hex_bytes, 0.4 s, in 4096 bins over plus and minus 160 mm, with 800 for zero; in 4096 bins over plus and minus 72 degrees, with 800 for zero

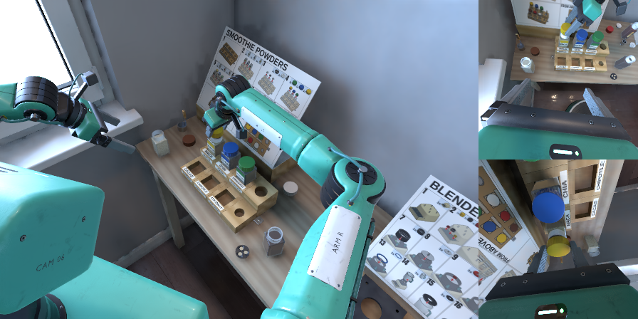R -58 657 703, -25 91 32, -77 1 -64, 47. L -294 557 571, 52 79 33, 53 0 -85, 110. Base. Camera 1624, 2 75 66, 100 -2 0

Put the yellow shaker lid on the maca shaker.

81080183B80080080099C800800800800800800000800800800
